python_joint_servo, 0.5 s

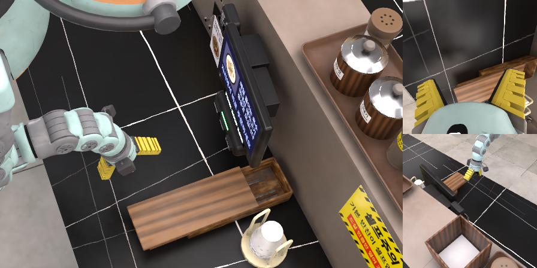R joints -104 -5 -20 28 -39 -25 89, 144 255 136, 0 32 -95, 0 95 32, 87. Torso joints 733. Camera 701 83 1343, -41 25 -88, 39 92 8
arm.servo_j([-1.810, -0.084, -0.356, 0.492, -0.678, -0.431, 1.556])
arm.gripper.move(0.087)
torso.move(0.733)

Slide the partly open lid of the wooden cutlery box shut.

arm.servo_j([-1.505, -0.159, -0.060, 0.455, -0.032, -0.262, 1.435])
